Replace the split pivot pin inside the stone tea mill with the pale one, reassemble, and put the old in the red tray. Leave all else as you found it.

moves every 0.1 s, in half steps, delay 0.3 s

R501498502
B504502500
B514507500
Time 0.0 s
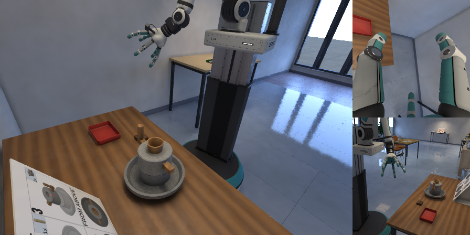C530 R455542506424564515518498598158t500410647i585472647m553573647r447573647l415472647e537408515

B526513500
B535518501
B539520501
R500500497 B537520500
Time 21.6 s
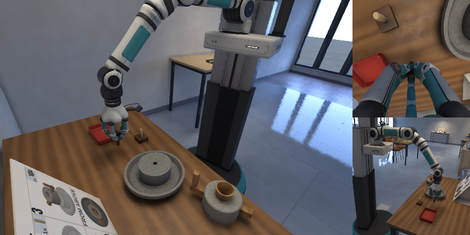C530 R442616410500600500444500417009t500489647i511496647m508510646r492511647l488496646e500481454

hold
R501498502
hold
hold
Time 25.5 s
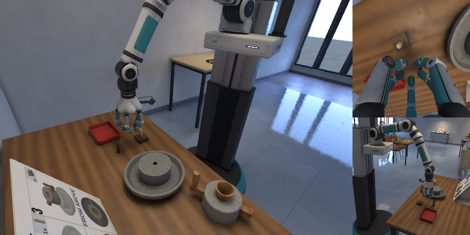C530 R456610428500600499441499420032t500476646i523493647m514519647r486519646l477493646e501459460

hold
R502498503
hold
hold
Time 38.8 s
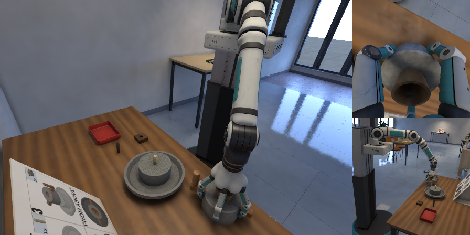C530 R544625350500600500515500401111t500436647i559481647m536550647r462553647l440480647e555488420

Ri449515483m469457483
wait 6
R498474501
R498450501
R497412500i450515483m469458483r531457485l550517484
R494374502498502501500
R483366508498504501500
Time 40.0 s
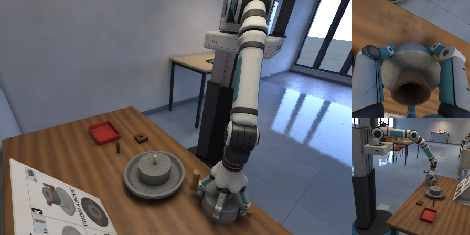C530 R544623350501600500515500401111t500437647i559482647m536550647r462553647l440480647e555485420

R468378515501506502500
R447400526503510500500
R428418534500514500500
R411442542500516500500
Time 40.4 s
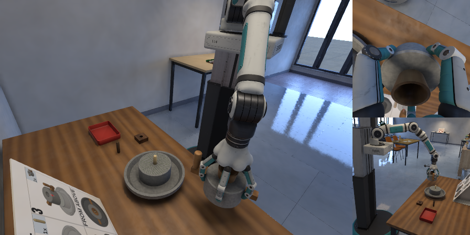C530 R540599352500600500513500401111t500437647i559482647m536550647r463553647l440480647e554464423

R405462547500518500500
R403476548501520502500
R403480548501520502500
R403480548501520502500
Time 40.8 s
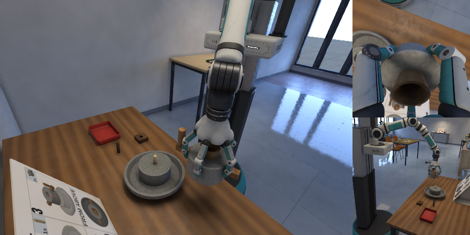C530 R522589360501600499501499400111t500437647i559482647m536550647r462553647l440480647e544454429

R403482548500520500500
R408486544500518500500
R417492543501516502500
R439504533501512502500
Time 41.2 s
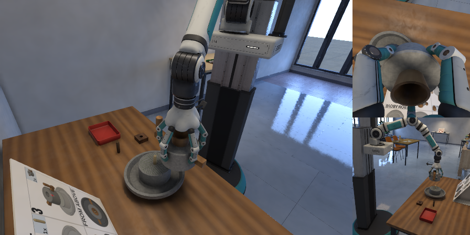C530 R501588370501600500486500401111t500437647i559482647m536550647r462553647l440480647e533452435

R463512521500508503500
R485506510
R494494505
R498486501500500500500
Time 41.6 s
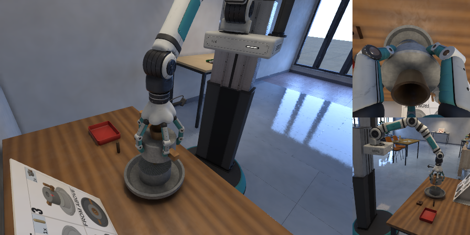C530 R487591376500600500476500403111t500437647i559482647m536550647r462553647l440480647e526455437

hold
hold
hold
hold
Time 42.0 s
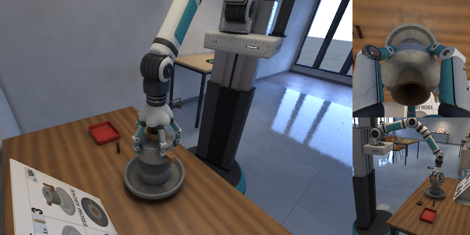C530 R486592377500600500476500403111t500437647i559482647m536550647r462553647l440480647e525456437

R500488503
R500492503
R498496501
R498496501
R500496503
R501496502
R501496502
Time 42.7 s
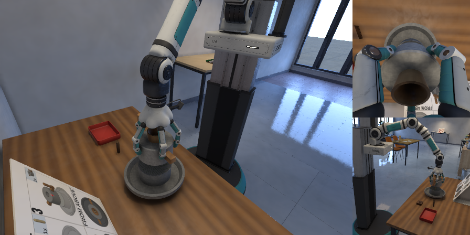C530 R486594377500600500476500403111t500437647i559482647m536550647r462553647l440480647e525458437

R500496503
R500496503
R500496503
R500496503
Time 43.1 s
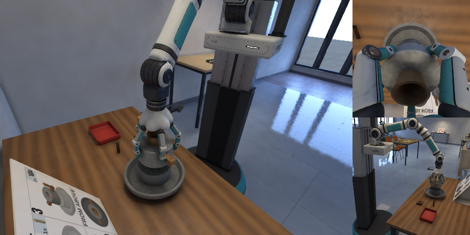C530 R487596376500600500476500403111t500437647i559482647m536550647r462553647l440480647e525460436

R500496503
R500496503
R500496503
R500496503
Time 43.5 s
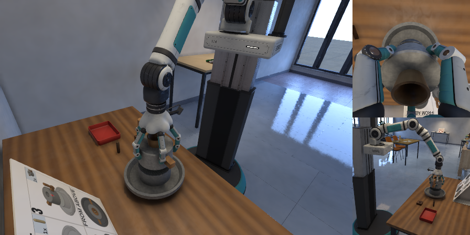C530 R486599376500600500476500403111t500437647i559482647m536550647r462553647l440480647e524461436

R500496503
R500496503
R500496503
R500496503
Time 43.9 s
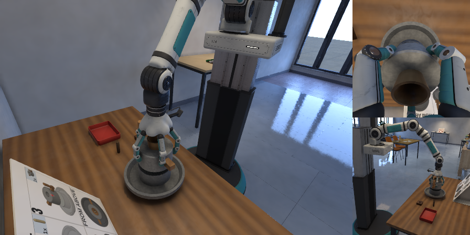C530 R486601376500600500476500403111t500437647i559482647m536550647r462553647l440480647e524463435

R500496503
R500496503
R500496503
R500494503
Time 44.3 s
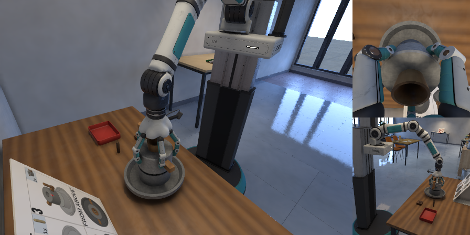C530 R486603376500600500476500403111t500437647i559482647m536550647r462553647l440480647e524465435

hold
hold
R500502503t500519498i473508496m483477496r517477497l527509496
R500504503t500501500i500500501m500500501r500500501l500500501
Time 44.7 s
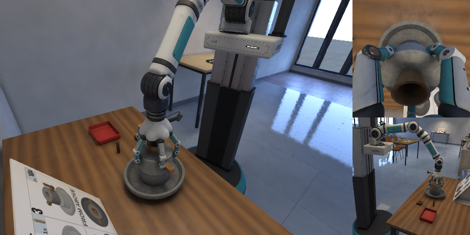C530 R486605376500600500476500403111t500437647i559482647m536550647r462553647l440480647e524466435

Rt500499500i501500500m500501500r500501500l499500500
Rm500501500r500501500
Rt500501500i500501500l500501500
Rt500501500i500501500m500501500r499501500l500501500
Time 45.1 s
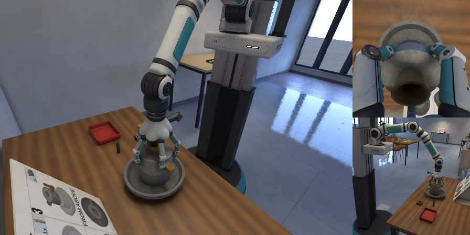C530 R486605376500600499476499403113t500435646i561481647m537551647r462553647l438479647e523467435

Rt500497500i503499500m503504500r497504500l496499500
Rt500493500i508497500m506508500r495507500l492498500
Rt500489500i512495500m507509500r493508500l488497500
Rm506508500r494507500
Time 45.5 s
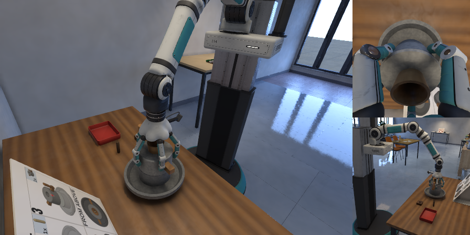C530 R486605376500600500476500403116t500433646i563480647m538552647r462554647l437479647e524467435

Rt500495500i505498500l495499500
Rt500499500r499501499
hold
hold
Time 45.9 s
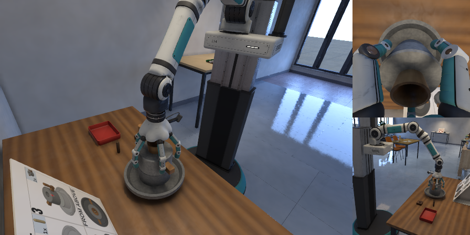C530 R486605376500600500476500403139t500422646i574476647m545562647r454563647l426476647e523467435

hold
R501500504
hold
hold
hold
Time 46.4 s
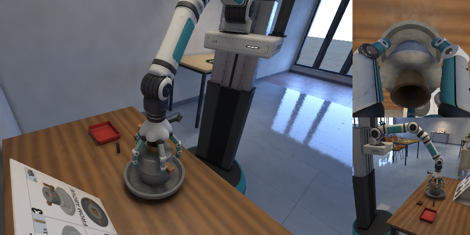C530 R486606377500600500476500403140t500422646i575476647m546563647r454563646l425476647e523467435

R500472503
R500444503t500503500i499500500r501498500l501500500
R500414503t500507500i496501500m498497499r503495500l504501500
R499402506t500510500i492502500m496494499r505493500l508502500
R482400516495502504500t500510500i490503499m494492499r507491500l510503499
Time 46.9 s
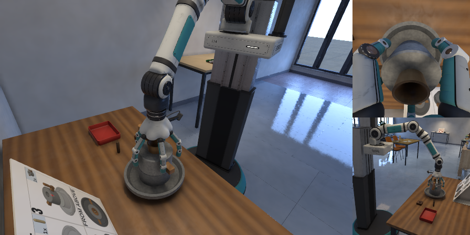C530 R486600377500600500476500403139t500422646i574476647m546563647r454563646l426476647e524463436

R465412533491502507500t500507500i489504500m494492500r507491500l511503500
R441440551484502512500t500505500i489504500m493491500r507490500l511504500
R424468565480502516500t500504500i489504500m493491500r507490500l511504500
R417488573479504519500t500505500i489504500m493490500r507490500l511504500
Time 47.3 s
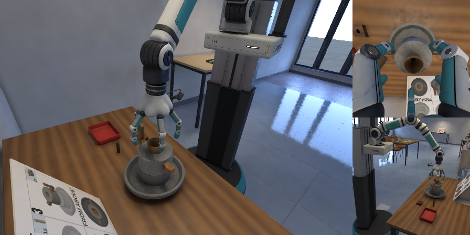C530 R483580380497600496475495403118t500434646i564479646m540555646r461554646l436479646e526446443

R417496573479504522500t500506500i489504500m493490500r507490500l511504500
R419500571481504525500t500508500i489503500m493490500r507490500l511503500
R420506570483504526500t500508500i489503500m493490500r507490500l511504500
R427528565484504528500t500509500i489503500m493491500r507491500l511504500
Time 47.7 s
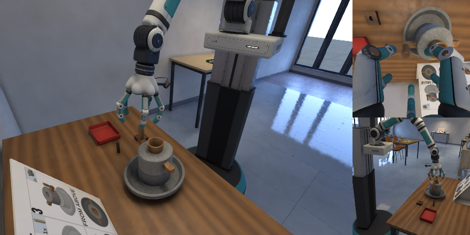C530 R465576394483597481475477406096t500439646i552483647m532544646r469542646l448483647e520437454

R436554558484504528500t500510500i489504500m493491500r507491500l511504500
R453582544484502525500t500511500i489504500m493491500r507491500l512503500
R465598533487502523500t500511500i489504500m493491500r507491500l512503500
R480604520488502520500t500511500i490503500m494491500r503496500l510503500
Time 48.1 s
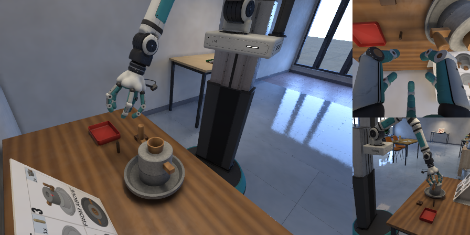C530 R449582407464588470479461411071t500450647i539487647m524533646r477531646l461488647e512440459

R491602512488500517500t500511500i495502500m497496500r503496500l505502500
R499584506491500512500t500511500i496501500m498496500l504501500
R502560503495500509500t500503499i495502498m497496498r503495498l506502498
R503534500t500512495i480507491m488483491r512483491l520507491
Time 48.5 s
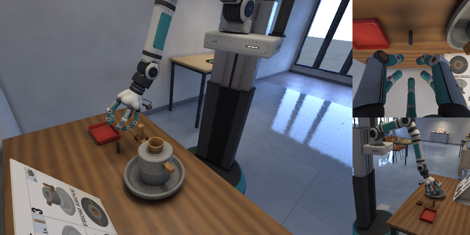C530 R443603411452579463485450415048t500464647i528491647m517524647r483524647l472491647e503459457

R503514500t500502500i499500500m500499500r500499500l500501500
Rt500502501m502503502l495499502
R503500500t500498502i504498503m503504503r497504503l495498503
Rt500500501i505498502m503504502r497504502l495498502
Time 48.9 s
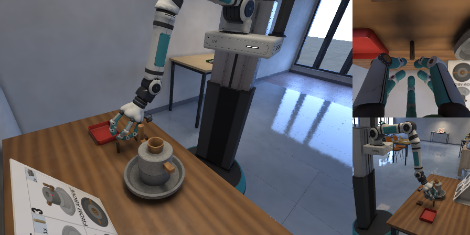C530 R443612412448576461487448416024t500474644i516495642m510514642r490514642l484495642e501467456

hold
hold
hold
hold
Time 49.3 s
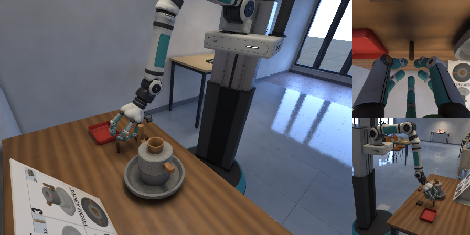C530 R443612411448576461487448416036t500472646i524492646m515520646r485520646l476492646e501468455

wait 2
R499512496
R495528491
R496536495
R500538500t500502500i498501500m499499500r501499500l502500500
R501536502t500505500i495502500m497496500r503496500l505501500
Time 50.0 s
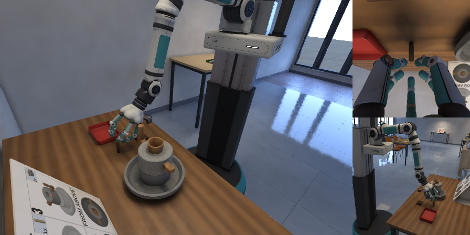C530 R443615410449576461487448416038t500473646i526492647m516521646r484521646l475492647e501471455

R501530502
R501518502i498501500m499498500r501499500l502501500
Rt500504499i495502498m497496498r503496498l506502498
Rt500501500i499500500m499499500r501499500l501501500
